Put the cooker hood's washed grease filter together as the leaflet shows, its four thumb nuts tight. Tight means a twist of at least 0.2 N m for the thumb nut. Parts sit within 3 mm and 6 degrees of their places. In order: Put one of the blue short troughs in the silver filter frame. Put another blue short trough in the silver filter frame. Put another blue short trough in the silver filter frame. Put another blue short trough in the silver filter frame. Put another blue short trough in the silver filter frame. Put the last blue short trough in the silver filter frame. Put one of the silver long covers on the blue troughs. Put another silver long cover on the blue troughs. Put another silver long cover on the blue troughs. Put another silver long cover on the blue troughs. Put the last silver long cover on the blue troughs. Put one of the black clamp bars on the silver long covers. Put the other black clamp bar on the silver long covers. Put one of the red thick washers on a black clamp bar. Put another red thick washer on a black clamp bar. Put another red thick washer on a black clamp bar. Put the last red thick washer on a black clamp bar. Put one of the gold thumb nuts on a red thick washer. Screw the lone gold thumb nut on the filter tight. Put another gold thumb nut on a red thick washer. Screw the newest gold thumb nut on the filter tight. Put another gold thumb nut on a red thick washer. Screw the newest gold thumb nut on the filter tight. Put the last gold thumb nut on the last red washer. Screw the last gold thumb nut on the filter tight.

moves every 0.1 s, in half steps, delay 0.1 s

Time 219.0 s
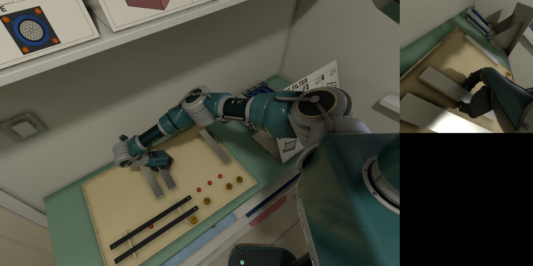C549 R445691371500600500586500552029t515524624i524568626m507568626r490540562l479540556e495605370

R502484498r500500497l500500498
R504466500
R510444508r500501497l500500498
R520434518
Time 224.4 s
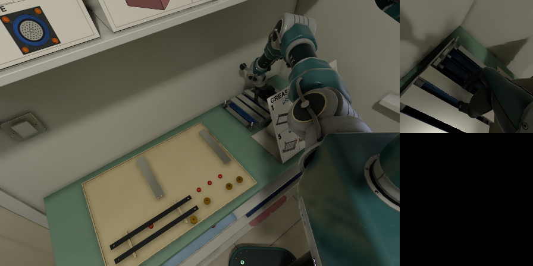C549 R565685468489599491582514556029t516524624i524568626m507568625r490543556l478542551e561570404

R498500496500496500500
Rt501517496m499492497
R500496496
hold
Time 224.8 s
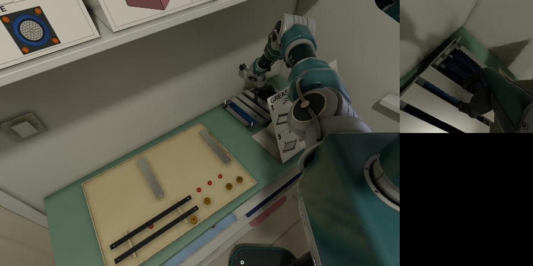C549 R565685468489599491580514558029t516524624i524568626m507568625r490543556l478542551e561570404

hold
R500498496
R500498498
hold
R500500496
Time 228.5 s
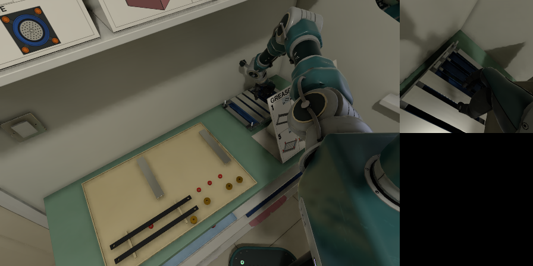C549 R565680469489599491580514558035t515522625i524572626m506572626r490541566l479539559e564566403

R490490486t500498500i500501500m500502500
R478482472t500494500i500505500m500505500
R457482459502500498500
R439486449504500496500
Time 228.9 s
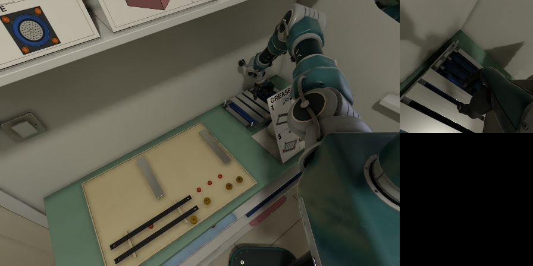C549 R563679466489599491580514558039t515520625i524574626m506574626r490541566l479539559e566564403

R429492443504500496500t500499500
R427496443502502496500e496510502
R425498443502502496500
R423498441504500496500
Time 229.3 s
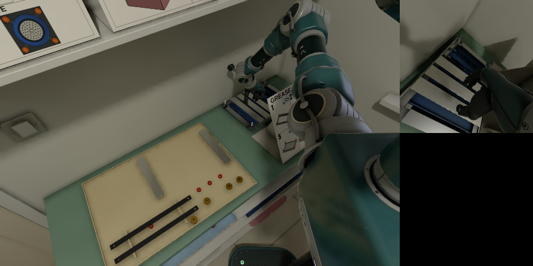C549 R549677456493600494581510558046t515516625i524577626m506577626r490541566l479539559e567562403

R427498439504500496500
R429498439504502496500
R429498441504502496500
R427500441502500496500
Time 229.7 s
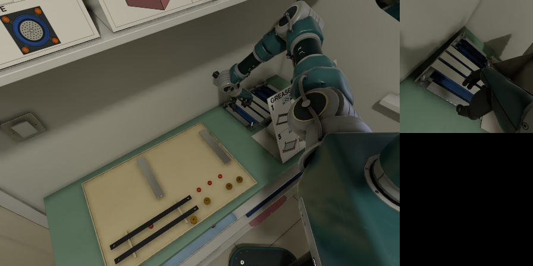C549 R533676444496600497582505557046t515516625i524577626m506577626r490541566l479539559e563565403

R427500443502500496500
R427498443504500496500
R429498443504500496500
R431500441
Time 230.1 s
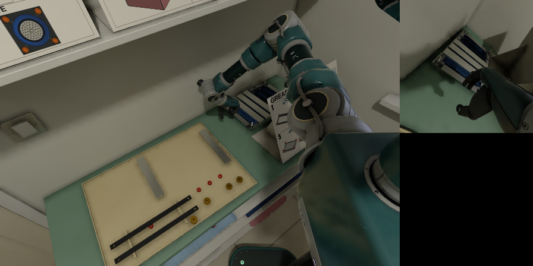C549 R517676432499600499582501557046t515516625i524577626m506577626r490541566l479539559e556571404

R433500441500502500500
R433500441
R433502439
R433504437e442532489
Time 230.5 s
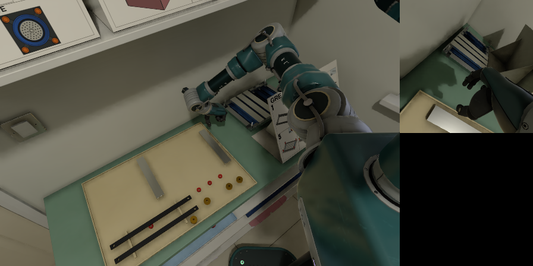C549 R502676420500600500583500556046t515516625i524577626m506577626r490541566l479539559e547579404

R433504439500500500500
R433504441
R435504439
R435502437
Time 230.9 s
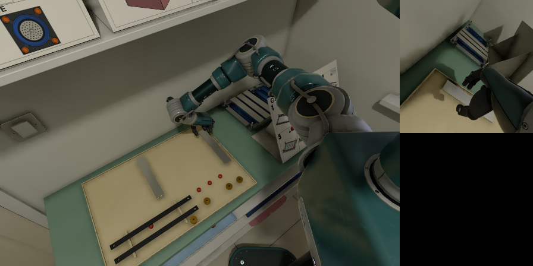C549 R488677408500600500583500556046t515516625i524577626m506577626r490541566l479539559e535585401

R433502437
R431504437
R431504437
R433502439
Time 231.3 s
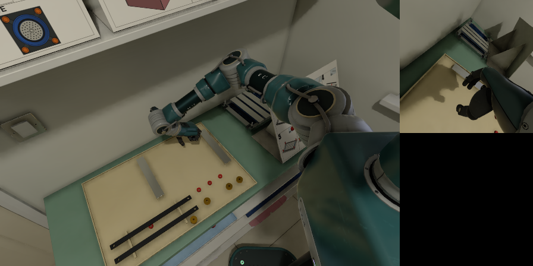C549 R473678395500600500583500556046t515516625i524577626m506577626r490541566l479539559e522592395

R433502439500502500500
R433504441
R431504441
R433502441
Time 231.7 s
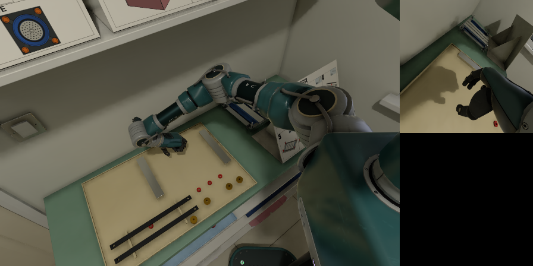C549 R458679382501600500583500556046t515516625i524577626m506577626r490541566l479539559e508598386

R433500439
R435500439
R439508441
R443516447
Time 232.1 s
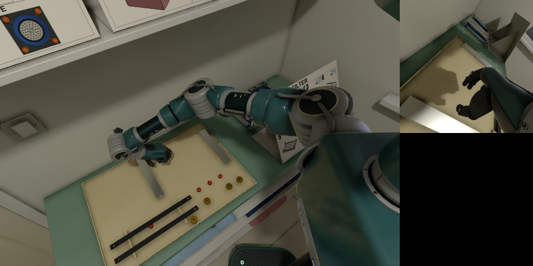C549 R443680370501600500583500556046t515516625i524577626m506577626r490541566l479539559e495602373

R459522461
R478520474
hold
R502502496
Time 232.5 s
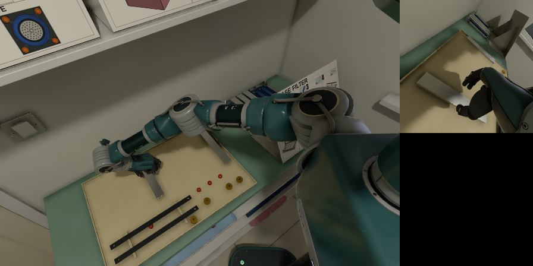C549 R433684362501600500583499556046t515516625i524577626m506577626r490541566l479539559e486604359

hold
hold
hold
hold
R504498500
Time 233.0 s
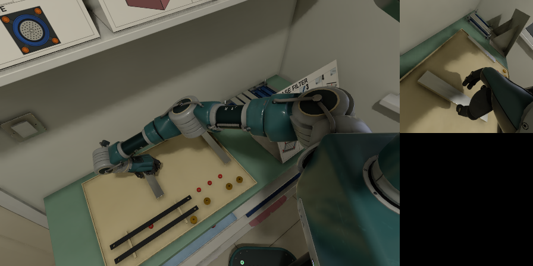C549 R433685361501600500583500556046t515516625i524577626m506577626r490541566l479539559e486605359

hold
R504500500
hold
R504498498
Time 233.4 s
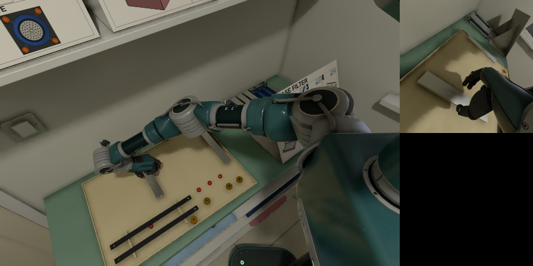C549 R433685362500600500583500556046t515516625i524577626m506577626r490541566l479539559e486605359

hold
R504500498
R502504496
R502510494
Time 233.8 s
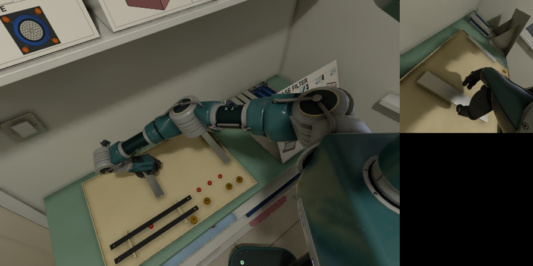C549 R433685362500600500583500556046t515516625i524577626m506577626r490541566l479539559e486605359

R502514494
R500518494
R500518496
R502516498
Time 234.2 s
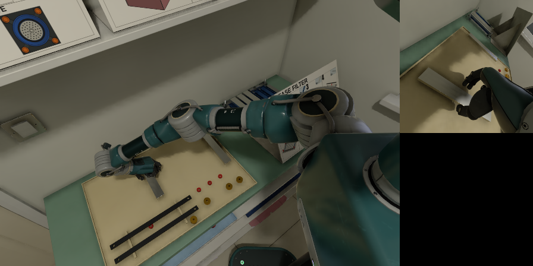C549 R433689361501600500583500556046t515516625i524577626m506577626r490541566l479539559e486606356

R502510498
R502504498
hold
hold
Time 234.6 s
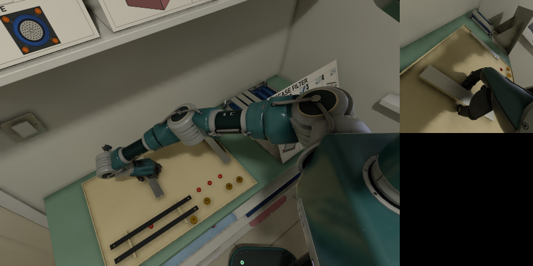C549 R432691361500600500583500556046t515516625i524577626m506577626r490541566l479539559e485608354

Rt500503500i500495500m500497500
Rt500509500i500490500m500491500
Rt500503500i500496500m500497500
Rt500507499i499496499m500496499r500500499l500500499
Rt501513497i499493498m500494498r500500497l500500498
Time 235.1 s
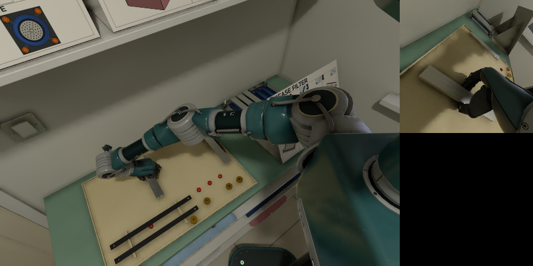C549 R433691361500600500583500556034t515522625i524571626m506572626r490541566l479539559e485608354

Rt501519495i499490497m500490497l501500497
Rr500500497
Rt501516496i499491498r500500497l501501497
Rm499493498
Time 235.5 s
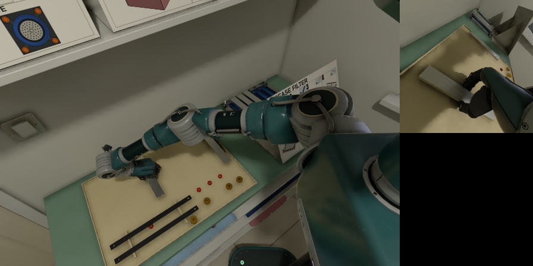C549 R433691361500600500583500556029t515525624i524569625m507569625r490541563l479539556e485608354

Rt502516496r500500497l500500498
Rr500500497l500500498
hold
Rr500501497l500501498
R504496498
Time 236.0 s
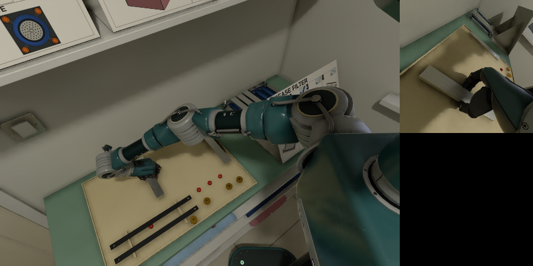C549 R433691361500600500583500556029t515525624i524569625m506569625r490540559l479540553e485608354

R504482498
R504464500r499501499l500501499
R510444508
R520434518
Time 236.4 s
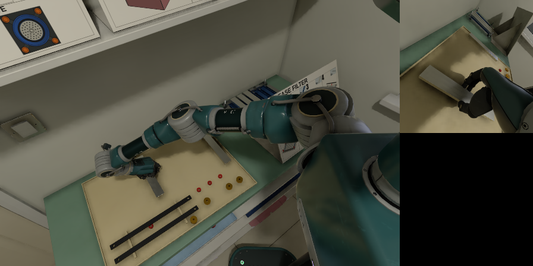C549 R433688361500600500583500556029t515525624i524569625m506569625r490541557l479541552e486606357

R535446529r500501499
R547468537
R557484543
R563492547
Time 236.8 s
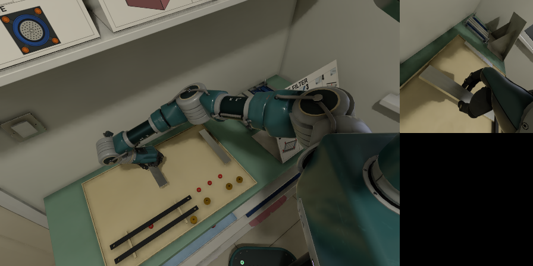C549 R439677367500600500583500556029t515525624i524569625m506569625r490542556l478541551e492601370

R565496549500500500500
R565498551
R563498553
R563496553
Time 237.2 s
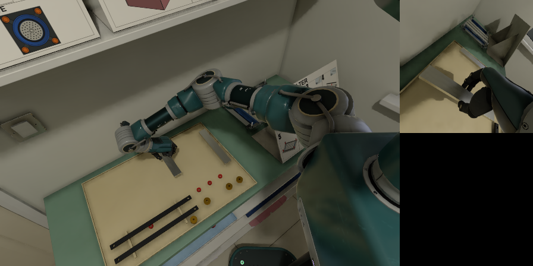C549 R452676378500600500583500556029t515525624i524569625m506569625r490543556l478541551e504598383

R565496551
R565496551
R565496549
R563496549
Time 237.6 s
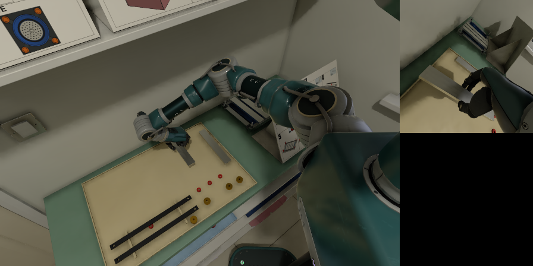C549 R465676389500600500583500556029t515525624i524569625m506569625r490543556l478541551e516594392

R563496549500498500500
R563498551
R565496551
R567496549
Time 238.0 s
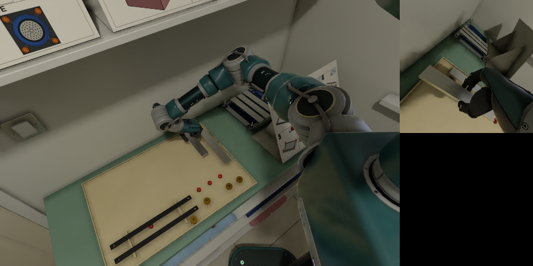C549 R479676400500600500582500557029t515525624i524569625m506569625r490543556l478541551e529589398

R567496549
R565496549
R563498551
R563498551
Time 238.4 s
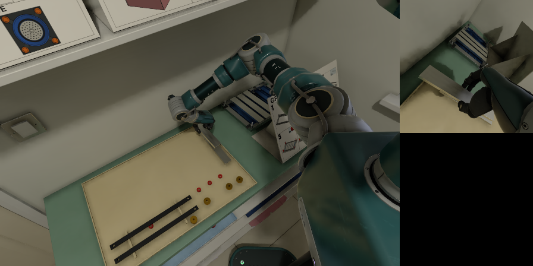C549 R493675412500600500583500556029t515525624i524569625m506569625r490543556l478541551e540583402

R563498551
R563496549502498500500
R563496549
R563496549500500502500
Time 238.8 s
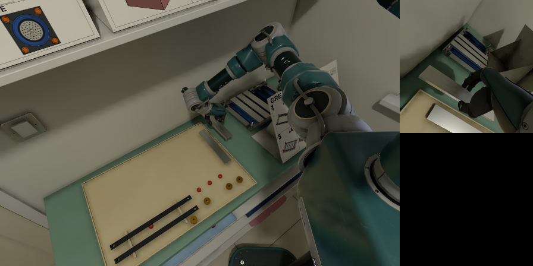C549 R506675423500600500582500557029t515525624i524569625m506569625r490543556l478541551e549576404

R565496549
R569496549498500504500
R569496549496500504500e538474499
R567496551496500504500
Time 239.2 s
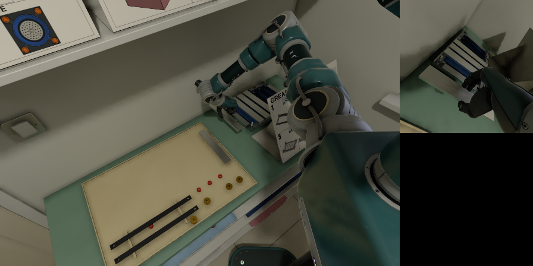C549 R519675434498600499582502557029t515525624i524569625m506569625r490543556l478541551e557569404

R567496549498500504500
R569496547498500504500
R569498545496500504500
R565498547496500504500
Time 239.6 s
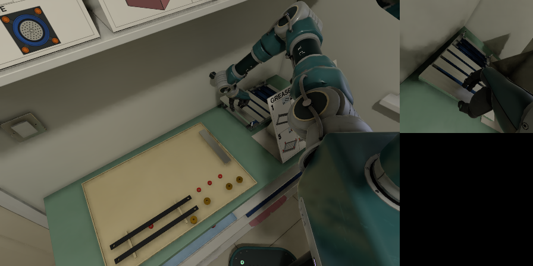C549 R534675444495600497582506557029t515525624i524569625m506569625r490543556l478541551e564564403

R567498549498500504500
R567500549498500504500
R565498549498500504500
R565498549498500504500e506508500
